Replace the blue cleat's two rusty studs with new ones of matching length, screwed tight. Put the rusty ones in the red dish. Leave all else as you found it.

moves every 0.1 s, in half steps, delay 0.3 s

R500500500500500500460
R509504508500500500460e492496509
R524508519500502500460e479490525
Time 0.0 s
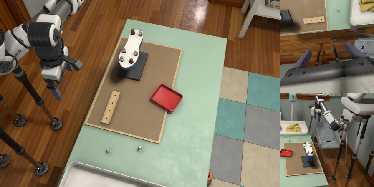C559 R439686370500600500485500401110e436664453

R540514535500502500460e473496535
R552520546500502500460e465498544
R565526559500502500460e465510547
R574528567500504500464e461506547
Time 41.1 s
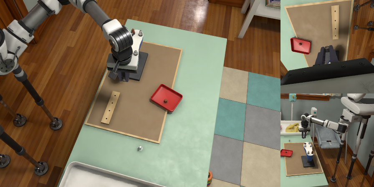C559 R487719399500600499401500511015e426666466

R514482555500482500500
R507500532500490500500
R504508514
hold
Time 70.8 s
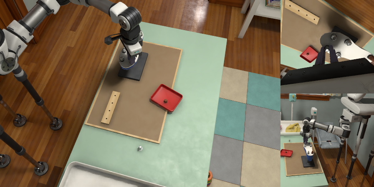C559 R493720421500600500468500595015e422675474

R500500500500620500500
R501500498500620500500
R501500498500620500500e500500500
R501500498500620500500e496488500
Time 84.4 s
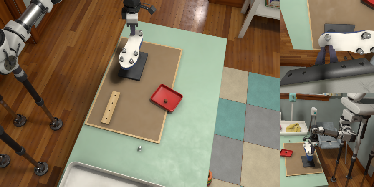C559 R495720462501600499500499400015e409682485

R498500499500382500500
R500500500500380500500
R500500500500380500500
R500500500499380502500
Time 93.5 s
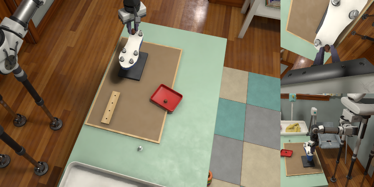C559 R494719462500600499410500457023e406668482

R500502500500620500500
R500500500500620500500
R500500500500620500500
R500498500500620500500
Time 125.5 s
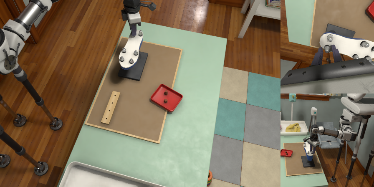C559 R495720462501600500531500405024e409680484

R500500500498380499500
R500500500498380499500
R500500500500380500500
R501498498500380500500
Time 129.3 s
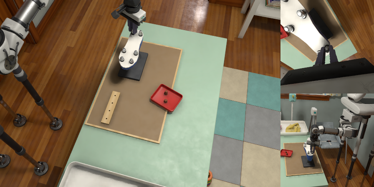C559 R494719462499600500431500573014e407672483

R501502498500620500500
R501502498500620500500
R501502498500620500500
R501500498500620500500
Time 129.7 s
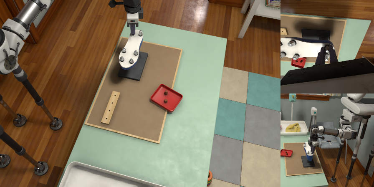C559 R494719462499600501508499600014e408676484

R501500498500620500500e498494499
R501500498500620500500
R501500498500620500500
R501500498499620502500
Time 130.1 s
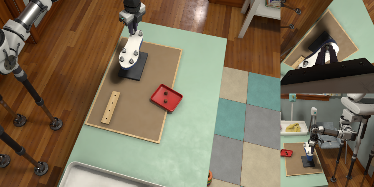C559 R494719463500600501579499562014e409679484

R502500497499620502500e502510501
R502500497500620500500e499486497
R499500497498622499500
R499500497500622500500
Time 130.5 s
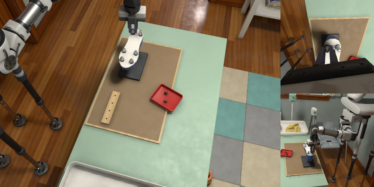C559 R495719463500600501599500483014e409679484

R499500497499618502500
R499500497499608502500
R499500497499594502514
R499500497500560500509
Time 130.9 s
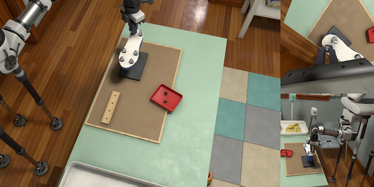C559 R495719462501600501553500415014e408679484

R499500497500522500500
R499500497498472499500
R499500497498430499500
R499500502500400500500
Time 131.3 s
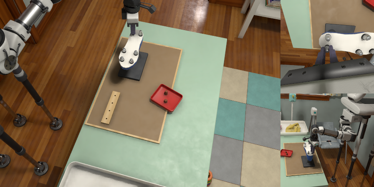C559 R495719462501600500502500400014e409681484

R499500502499386502500
R500500500499380502500
R502500501500380500500
R502500501500380500500
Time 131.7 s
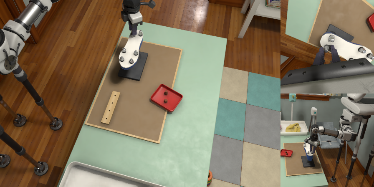C559 R495719462501600500549500413023e409680484

R500502500500380500500
R500500500500380500500
R500500500500380500500
R499500502500380500500
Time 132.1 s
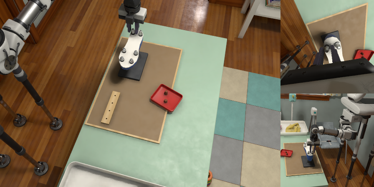C559 R495720462500600500598500478023e408677484

R500500500500380500500
R500500500500380500500
R500500500500380500500
R500502500500380500500
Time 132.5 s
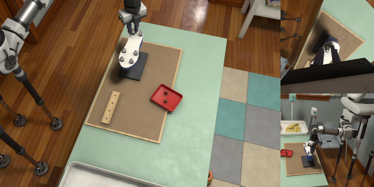C559 R494720462500600501582500558023e408673483

R500500500500380500500
R500500500500380500500e497492498
R500498500501380498500
R500500500500380500500e497498501
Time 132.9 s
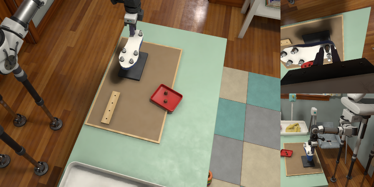C559 R494720462499600500512500599023e407669482

R500498500500380500500e501506503
R500502500500380500500
R500502500500382500500e501496498
R500500500500382500500e502504501
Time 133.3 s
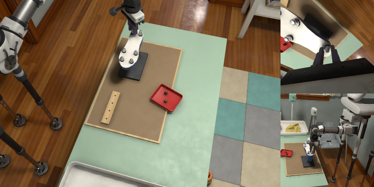C559 R494719462499600500434500576023e406666481

R500500500500382500500
R500500500500390500500e499492497
R499498497500404500477e501506503
R501500498500438500500
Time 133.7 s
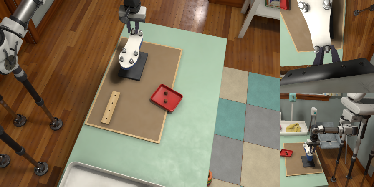C559 R495720462500600499400500503023e406667481

R502502501499472502500
hold
hold
hold
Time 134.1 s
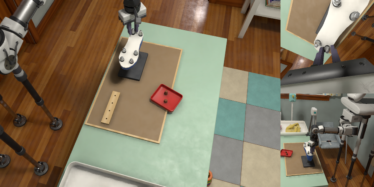C559 R495720462500600499414500449023e406668482

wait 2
R500498500501514498500
R500498500501532498500
R498498499500568500500
R498498499500598500500
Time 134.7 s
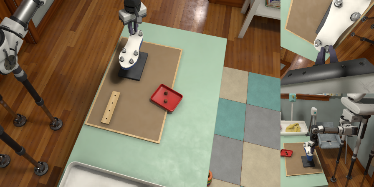C559 R495720462500600499414499449015e407668482

R498498499500616500500e505528507
R498498499500618500500
R498498499500620500500
R498498499500620500500
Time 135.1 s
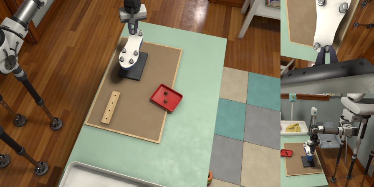C559 R495720462500600499401499488015e407670482

R497500501500620500500
R497500501500620500500
R499500502500620500500
R500500500499620502500
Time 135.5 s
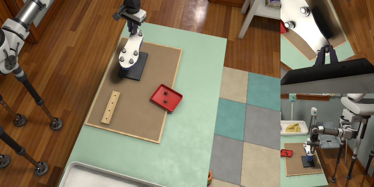C559 R494720462499600500424499565015e408675484

R500500500499620502500
R500500500500620500500e499504502
R500500500500620500500e496492500
R500500500500620500500
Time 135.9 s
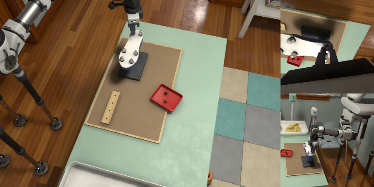C559 R494720462499600501497499600015e408678484

R500500500500620500500
R500500500499620502500
R500500500500620500500e500498500
R500500500500620500500e497484498
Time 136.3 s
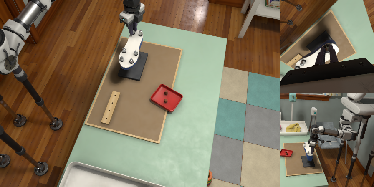C559 R494720463500600501572499569015e408678484

R500500500500620500500
R498500499500620500500
R498500499500620500500
R498500499500620500500
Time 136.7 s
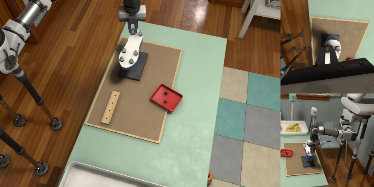C559 R495720463501600501600499493015e408678484

R498500499499618502500e499488497
R498500499499614502500
R498500499502588501500
R498500499502556501515
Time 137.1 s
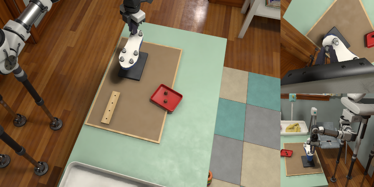C559 R495720463501600500562499421015e408680485

R498498499500528500508
R498498499500506500500
R498498499500468500500
R497500501500430500500
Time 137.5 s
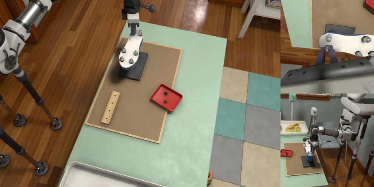C559 R495720462501600500505500400015e408679484

R499502502499400502500
R500500500499386502500
R500500500500382500500
R499500502500380500500
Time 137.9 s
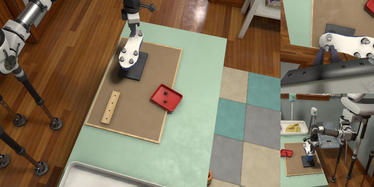C559 R495720462501600500522500402023e408679484

R499500502500380500500
R500500500500380500500
R501500498500380500500
R501500498500380500500
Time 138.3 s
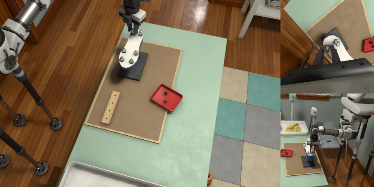C559 R494720462501600500585500448023e407675484

R502500501500380500500
R500498500500380500500
R500500500500380500500
R498498499500380500500e497490498
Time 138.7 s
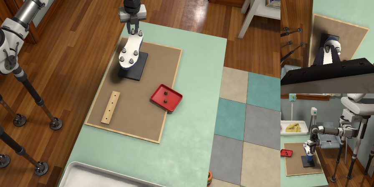C559 R494720463500600501596500529023e407672483

R500500500501380498500
R500500500501380498500
R500500500500380500500e499504502
R498500499500380500500
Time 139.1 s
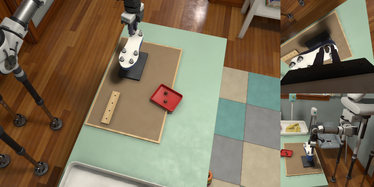C559 R494720462499600501543500590023e407668481

R500502500500380500500e500500500
R500498500500380500500e499502502
R500500500500380500500e501506503
R499500502500380500500e500500500
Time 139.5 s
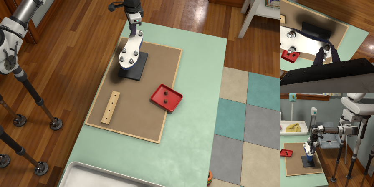C559 R494720462499600500462500593023e406667481

R500498500500380500500e499504502
R500498500500382500500
R500500500500390500500
R500500500500406500477e501506503
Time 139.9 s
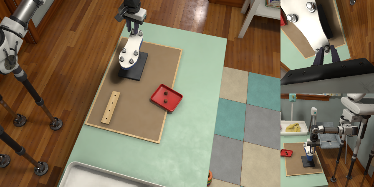C559 R494720462499600500406500534023e406667482

R500500500500440500500
R500502500500472500500
hold
hold
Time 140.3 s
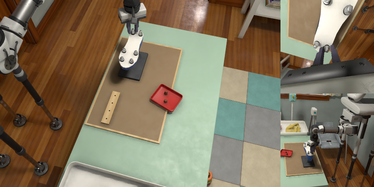C559 R494719462500600500408500460023e406667481

hold
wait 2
R498500499500514500500
R498500499500534500500
R497500501500570500500e503522506
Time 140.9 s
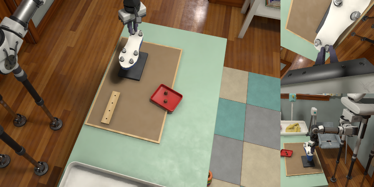C559 R495720462500600499414500449015e406668482

R497500501500600500500
R497500501500616500500
R498500499500620500500
R498500499500622500500
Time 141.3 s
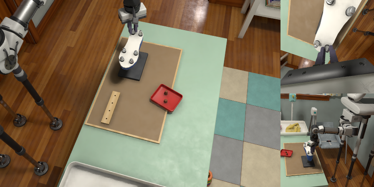C559 R494720462500600500405500470015e406669482

R498500499500624500500
R498500499500622500500
R498500499500622500500
R498500499500622500500
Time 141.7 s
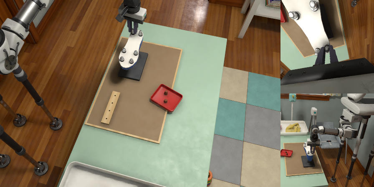C559 R494720462500600500412500548015e407674483

R498500499502622501500
R498500499502622501500
R498502499499622502500e503502499
R498502499499622502500e498492499
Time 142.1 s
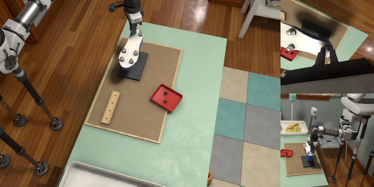C559 R494720462500600500476500597015e408677484

R498502499500622500500
R498500499500622500500
R498500499500622500500
R498500499500620500500e500500500
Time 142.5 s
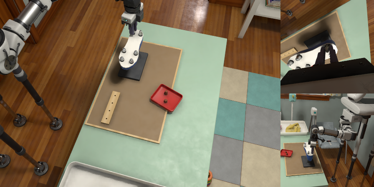C559 R494720462500600501556499583015e408678484

R498500499502620501500e497488498
R498502499500620500500
R500502500500620500500
R500502500499620502500
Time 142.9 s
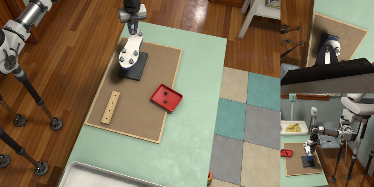C559 R494720462501600500599499513015e408679484

R498502499500620500500e500496500
R498502499500620500500e496486500
R498502499500614500500
R498502499500588500500
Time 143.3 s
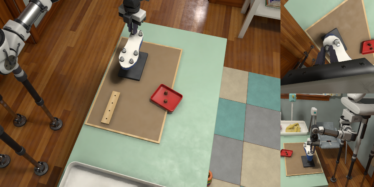C559 R495720462501600500576499436015e409680485

R498502499500556500514
R498500499502528501508
R500500500501506503500
R500500500499468502500
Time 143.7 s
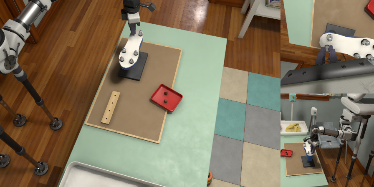C559 R495720462501600499512499401015e408679485

R500500500500430500500
R500500500500400500500
R500500500500388500500
R500502500500382500500
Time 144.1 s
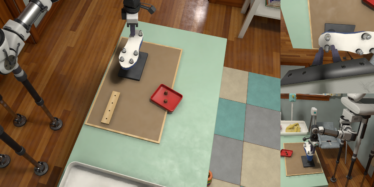C559 R495720462500600499507499400023e408679484

R500502500500380500500
R500500500500380500500
R500500500500380500500
R500498500500380500500
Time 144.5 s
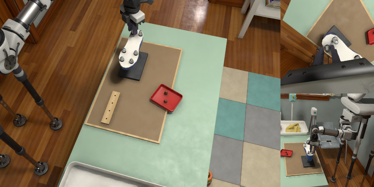C559 R494720462500600500572500431023e408677484

R500498500500380500500
R500500500500380500500
R500500500500380500500e493470491
R498500499500380500500
